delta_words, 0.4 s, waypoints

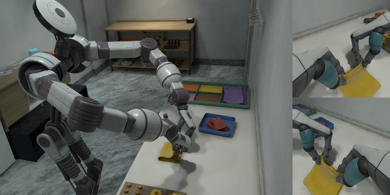R 104 937 1192, -26 87 41, 96 27 5, 0, tips 23 44 154, 31 64 155, 6 60 154. L 133 937 1286, -45 87 -20, -78 -27 57, 0, tips 22 -43 155, 30 -64 155, 5 -63 155. Base. Camera 1024, -3 45 89, 100 7 0

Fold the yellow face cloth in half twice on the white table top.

R right 7 up 1 near 3 tipright 1t503537485i497476489m501492496 L right 8 up 2 near 1 tipright 1t503462484i499521490m502512494 B500500500
